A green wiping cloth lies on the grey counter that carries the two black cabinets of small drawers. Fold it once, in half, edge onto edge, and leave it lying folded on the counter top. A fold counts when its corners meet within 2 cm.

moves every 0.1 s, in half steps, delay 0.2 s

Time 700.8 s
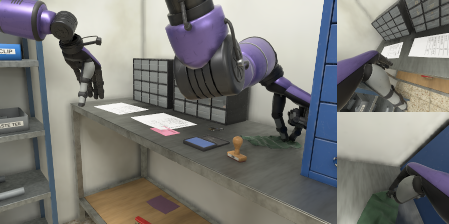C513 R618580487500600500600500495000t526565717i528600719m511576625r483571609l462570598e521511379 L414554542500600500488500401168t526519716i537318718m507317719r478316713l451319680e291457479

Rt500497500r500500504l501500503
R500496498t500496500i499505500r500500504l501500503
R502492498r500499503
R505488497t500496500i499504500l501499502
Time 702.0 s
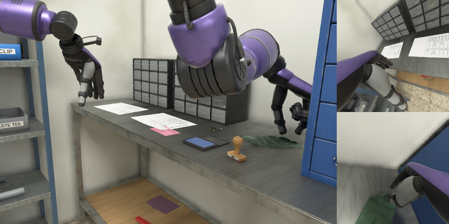C513 R619571488501600500600499495015t526552717i527610719m511577630r483570616l463568605e523510379 L414554542500600500488500401168t526519716i537318718m507317719r478316713l451319680e291457479

R482478473500496502500i501506500
R478486469499496504500
R476490468
R478492469500498502500
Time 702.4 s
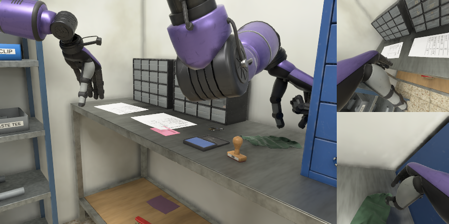C513 R616564483501600501600500498031t526542717i528622719m510577630r483570616l463568605e522512373 L414554542500600500488500401168t526519716i537318718m507317719r478316713l451319680e291457479

R480494471498498502500
R483496475497498504500e507496505
R488498484e510494514
R493498489e507494521
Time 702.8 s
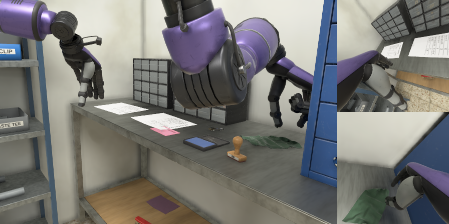C513 R613563478500600501600500499031t527542717i528622719m510577630r483570616l463568605e520514368 L414554542500600500488500401168t526519716i537318718m507317719r478316713l451319680e291457479

Re504494527
R499500496500498502500
hold
hold
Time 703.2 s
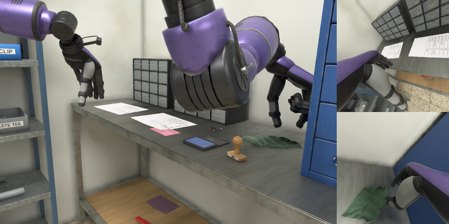C513 R611562476499600501600501500031t527542717i528622719m510577630r483570616l463568605e520514366 L414554542500600500488500401168t526519716i537318718m507317719r478316713l451319680e291457479

R492506503t500501500i500503500
R484514512t500505500i500499500m500499499r500501499l500500499
R475524519498498500500t500503500i499499500m500499500
R471530522t500502500
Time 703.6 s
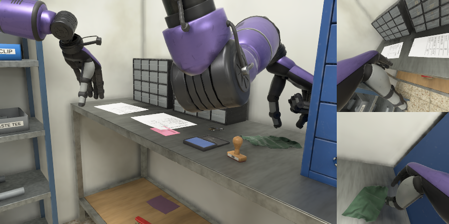C513 R611563476499600501600501501031t527542717i528623719m510577630r483570616l463568605e520514366 L414554542500600500488500401168t526519716i537318718m507317719r478316713l451319680e291457479

R468536524500498500500i499498500
R470536524r500500501l500500501
R477532519i500497500
R482528514502498500500m500501500
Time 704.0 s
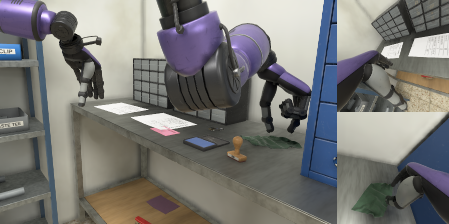C513 R604570482498600499600502502027t527545717i528622719m510576630r483571615l463568604e516515370 L414554542500600500488500401168t526519716i537318718m507317719r478316713l451319680e291457479

R487524506i500497500
R492516501t500506499i500495499m500501498r500500498l501500498
R498508498t500500501i500499500m500500501r499500500l501500500
Rt500503500i500497500m499500500r500500499l501500499
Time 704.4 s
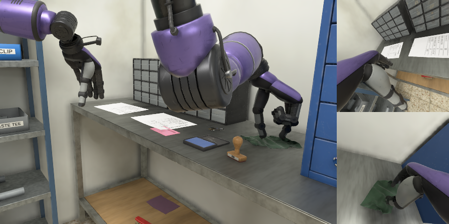C513 R601576485498600499600502503026t527545717i528620719m510576629r483571616l462568605e514516371 L414554542500600500488500401168t526519716i537318718m507317719r478316713l451319680e291457479

R500498498t501508498i501491498m500500495r500500495l500501496
Rt500501500i500501500m500500501r500500501l500500501
Rt499495501i499503501m500500503r500500502l500500502
R498504498
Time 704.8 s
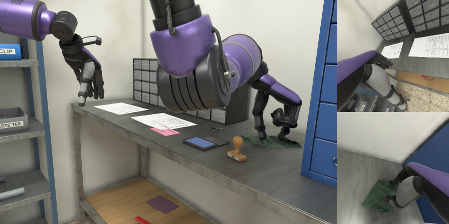C513 R601577485498600500600502503019t527550717i528615719m510576627r483571613l463569602e513516370 L414554542500600500488500401168t526519716i537318718m507317719r478316713l451319680e291457479

R499508496
R501510496
R500506498
hold
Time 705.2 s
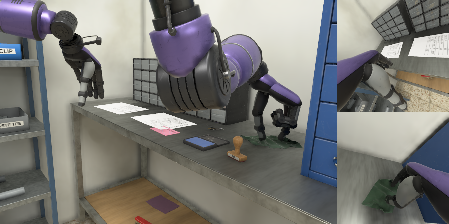C513 R600579485498600500600502503025t526546718i528619720m510576630r483571615l462569604e513516370 L414554542500600500488500401168t526519716i537318718m507317719r478316713l451319680e291457479

Ri499499500
hold
hold
R500500498i499499500m501501500
R500504498
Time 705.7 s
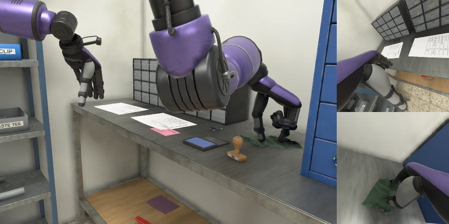C513 R601579485498600500600502503025t526546718i527619720m510576630r483571615l462569604e513516370 L414554542500600500488500401168t526519716i537318718m507317719r478316713l451319680e291457479

R498506498
R499506496
R499508496
hold
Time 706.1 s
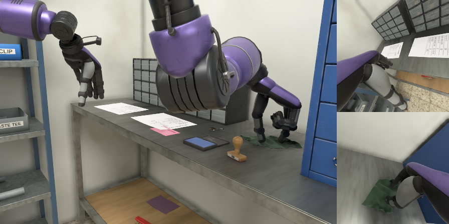C513 R601580485498600500600502503026t526545718i527618720m511576629r483571615l462569604e513516370 L414554542500600500488500401168t526519716i537318718m507317719r478316713l451319680e291457479

hold
R498510498i499500500
hold
R497510495
Rt500501500i500499500
R497512495t500505499i500496499m499500499r500500498l501500498
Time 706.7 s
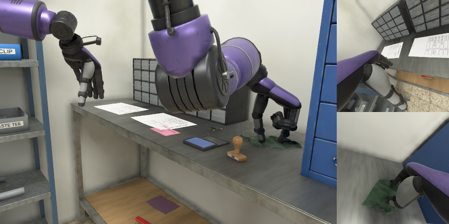C513 R601580485499600500600501503025t526545718i526618719m511576629r483571615l462569604e513516370 L414554542500600500488500401168t526519716i537318718m507317719r478316713l451319680e291457479

Rt501508498i501493498m500499494r500500495l501501495
Rt501511498i502488498r500500495
Rt501513497i502487497m500500494r500500495l501501496
Rt501515496i502486496m500500494r500501495l501501496
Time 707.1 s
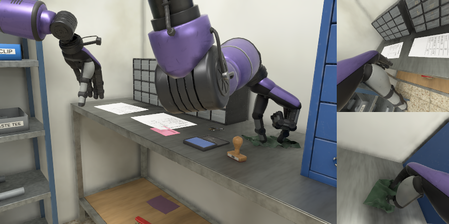C513 R601580485499600500600501503016t527552716i527612718m511576626r483571612l463569601e513516370 L414554542500600500488500401168t526519716i537318718m507317719r478316713l451319680e291457479

Ri501489497m500500495r500501495l501501496
R499506496t500505499i500494499m500500495r500501495l500501496
R500506498i500499501m500500495r499501495l500501496
R498506498t499498502i499502502m500500495r499501495l500501496
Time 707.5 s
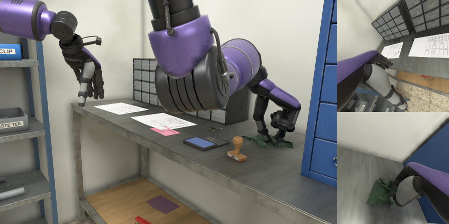C513 R601581485498600500600502503000t528567712i529597714m512575618r483571606l463571595e512516370 L414554542500600500488500401168t526519716i537318718m507317719r478316713l451319680e291457479

R499508496t499496502i499505502m500501496r499501496l500501496
Rt499494503i498507503m500502497r500502497l500501497
R499510496498500500500
Rt499493502i498508503m500500503r500500503l501499502
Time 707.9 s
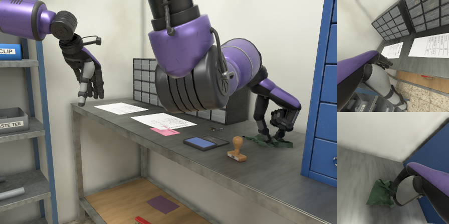C513 R601581485498600500600502503000t527567714i529597715m512577612r483572599l462573590e513516370 L414554542500600500488500401168t526519716i537318718m507317719r478316713l451319680e291457479

Rt499491502i498510503m500495507r500498507l502497509
Rt499489503i498512503m499499511r500498514l500498509
Rt500490502i498512503m499500509l500498506
Rt500491502i498512503m499501506r500499507l500499503
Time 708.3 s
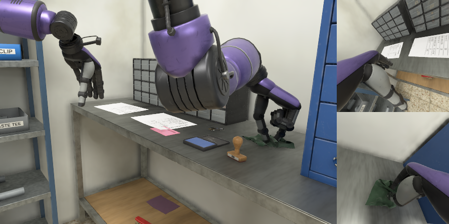C513 R601580485499600500600501503001t526560716i528602717m512574618r483571608l462570597e513516371 L414554542500600500488500401168t526519716i537318718m507317719r478316713l451319680e291457479

R497514494t500493502i498509503m500500504r500500503l501500503
Rt500495502i498509503m500500504l501500503
R499514494t500502500i499504501m500501505l501499503
R499514494t501507499i500499500m500501499r500501496l501500499
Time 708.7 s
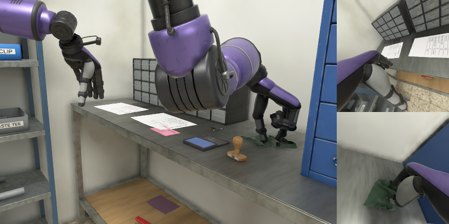C513 R601580485499600500600501503011t526554718i527606719m511575625r483570615l462569601e513516370 L414554542500600500488500401168t526519716i537318718m507317719r478316713l451319680e291457479

R499512494i500498500m500501496r500500495l501501496
R499512494t501508498i501495499m500500494r500500495
Rt500505499m500500494r499500495l501501496
Rt500502500i500499500m500500495r499501495l501501496
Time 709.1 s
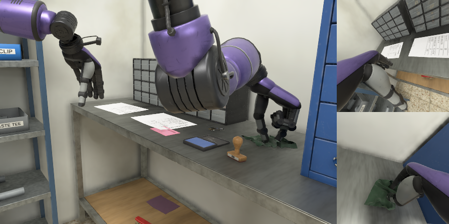C513 R601580485499600500600501503005t527560717i528605719m511576624r483571611l463570599e513516370 L414554542500600500488500401168t526519716i537318718m507317719r478316713l451319680e291457479

Rt499499501m500500495r500501495l500501496
Ri499502501m500501496r500501496
Rm500501500r500501499l501500500
Rt500499500i500501500m499500503r499501502l501499502
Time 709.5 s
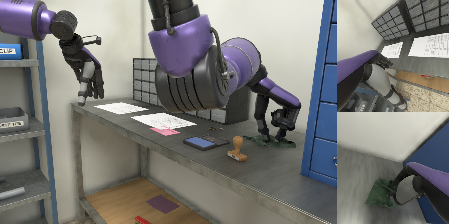C513 R601580485499600500600501503000t527563717i528603718m512577617r483572604l462571594e513516370 L414554542500600500488500401168t526519716i537318718m507317719r478316713l451319680e291457479

Rt500503500i500498500m499500502r499501501l501500501
Rt500504499i500496499m500501498r500501498l500500499
R497512495t501509498i501492498m500501496r500501496l500501497
Rt501513496i502487496m500501496r500501496l500501497
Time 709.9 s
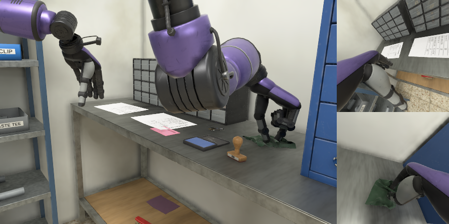C513 R601580485499600500600501503000t527565717i528602718m511577618r482572605l462571595e513516370 L414554542500600500488500401168t526519716i537318718m507317719r478316713l451319680e291457479

R497512495t501513496i502487496m500501496r499501496l501501497
Rt501512496i502488496m500501496r499502497l501501497
Rt501513496i502487496r500502497l500501498
Rm500500498
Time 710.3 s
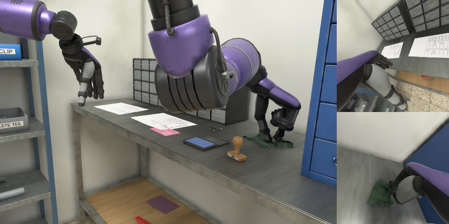C513 R601581485499600500600501503000t527570715i529596717m511579612r482574600l462572591e513516370 L414554542500600500488500401168t526519716i537318718m507317719r478316713l451319680e291457479

Rt501514495i502487495r500501498l500500499
Rt501515495i502486495
hold
R499512496
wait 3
R499502496
R499504496
R499502496
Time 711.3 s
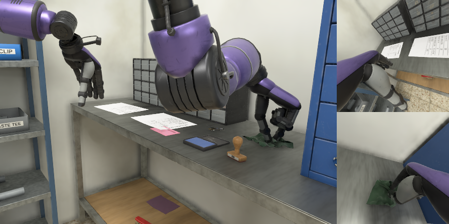C513 R601581485499600500600501503000t527570715i529595717m512579610r483575598l461573589e513516370 L414554542500600500488500401168t526519716i537318718m507317719r478316713l451319680e291457479

R499498496
R499494496
R500490498
R500486498
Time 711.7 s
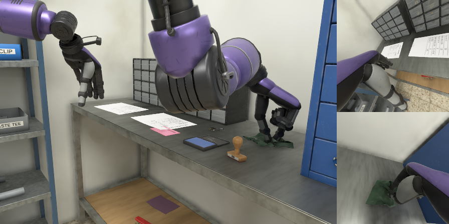C513 R601580485499600499600501503000t527570715i529596717m512579610r483575598l461573589e513516370 L414554542500600500488500401168t526519716i537318718m507317719r478316713l451319680e291457479

R500486498
R498486498
R498488498
R500486498
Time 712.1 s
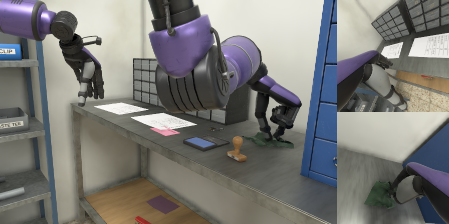C513 R601578485499600500600501503000t527570715i529596717m512579610r483575598l461573589e513516371 L414554542500600500488500401168t526519716i537318718m507317719r478316713l451319680e291457479

R500488498
R500492498
hold
hold
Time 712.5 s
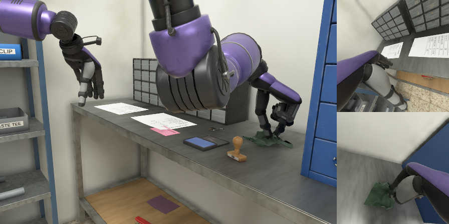C513 R601576485499600499600501503000t527570715i529596717m512579610r483575598l461573589e513516371 L414554542500600500488500401168t526519716i537318718m507317719r478316713l451319680e291457479

R498494498
R498488498
R499484496
R501484496
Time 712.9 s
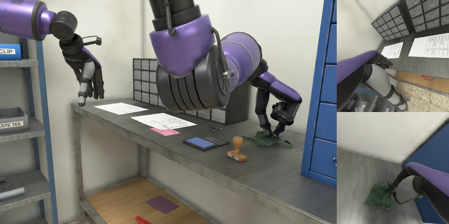C513 R601575485499600499600502503000t527570715i529596717m512579610r483575598l461573589e513516371 L414554542500600500488500401168t526519716i537318718m507317719r478316713l451319680e291457479

R500486498
R500486498
R498486498
R498484498
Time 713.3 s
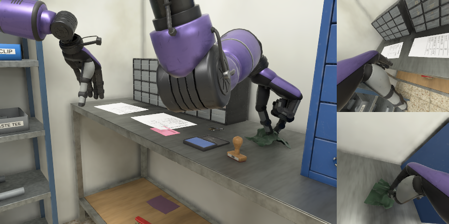C513 R601572485499600500600501503000t527570715i529596717m512579610r483575598l461573589e513516371 L414554542500600500488500401168t526519716i537318718m507317719r478316713l451319680e291457479

R498484498
R500484498
R500484498
R500486498
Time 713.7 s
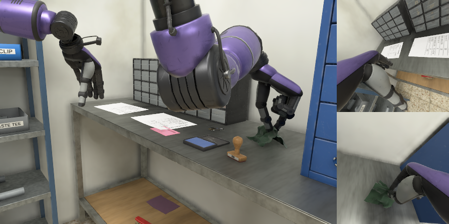C513 R601569485499600500600501503000t527570715i529596717m512579610r483575598l461573589e514516372 L414554542500600500488500401168t526519716i537318718m507317719r478316713l451319680e291457479

hold
R498496498
hold
hold
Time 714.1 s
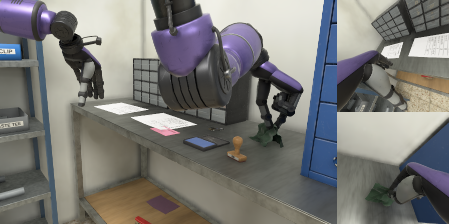C513 R601567485498600499600502503000t527570715i529596717m512579610r483575598l461573589e514515372 L414554542500600500488500401168t526519716i537318718m507317719r478316713l451319680e291457479

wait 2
R500496498
R500492498
R498486498
R498484498500498500500
R498482498
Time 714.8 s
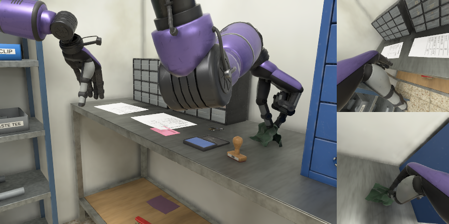C513 R601566485499600499600502503000t527570715i529596717m512579610r483575598l461573589e514515372 L414554542500600500488500401168t526519716i537318718m507317719r478316713l451319680e291457479

R498482498
R498482498502498502500
R498484498
R498484498500498500500e513490522
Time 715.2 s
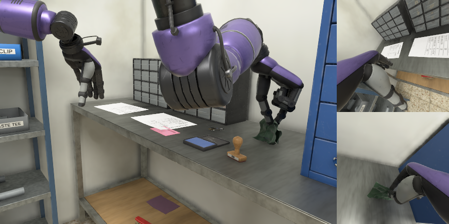C513 R600562485499600500600501504000t527570715i529596717m512579610r483575598l461573589e514515372 L414554542500600500488500401168t526519716i537318718m507317719r478316713l451319680e291457479

R496482497
R496482497
R496484497
R498484498500498502500
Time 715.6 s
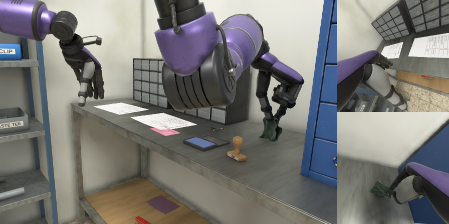C513 R600558485499600500600501505000t527570715i529596717m512579610r483575598l461573589e516515372 L414554542500600500488500401168t526519716i537318718m507317719r478316713l451319680e291457479

R498484498
R498486498
R496488497
hold
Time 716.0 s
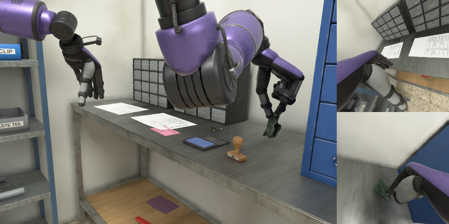C513 R599556485498600500600502506000t527570715i529596717m512579610r483575598l461573589e516515372 L414554542500600500488500401168t526519716i537318718m507317719r478316713l451319680e291457479

hold
hold
hold
hold
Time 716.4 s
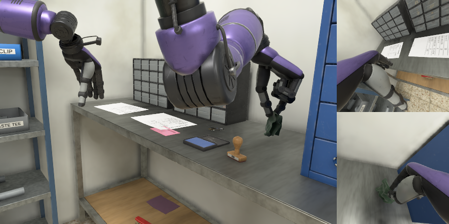C513 R599555485498600500600502506000t527570715i529596717m512579610r483575598l461573589e516515372 L414554542500600500488500401168t526519716i537318718m507317719r478316713l451319680e291457479

hold
hold
hold
hold
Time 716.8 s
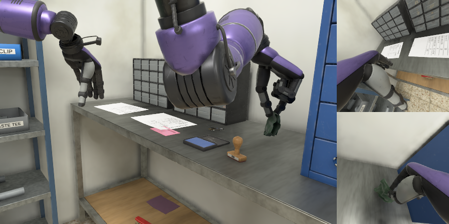C513 R599555485498600500600502506000t527570715i529596717m512579610r483575598l461573589e516514372 L414554542500600500488500401168t526519716i537318718m507317719r478316713l451319680e291457479

hold
hold
hold
hold
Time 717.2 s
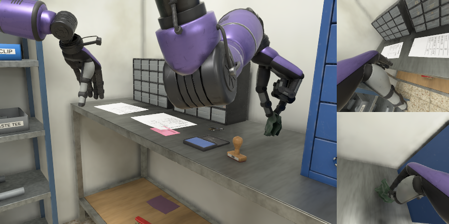C513 R599555485498600500600502506000t527570715i529596717m512579610r483575598l461573589e516514372 L414554542500600500488500401168t526519716i537318718m507317719r478316713l451319680e291457479

hold
hold
hold
hold
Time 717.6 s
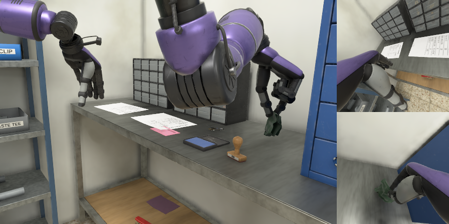C513 R599555485498600500600502506000t527570715i529596717m512579610r483575598l461573589e516514372 L414554542500600500488500401168t526519716i537318718m507317719r478316713l451319680e291457479

hold
hold
hold
hold
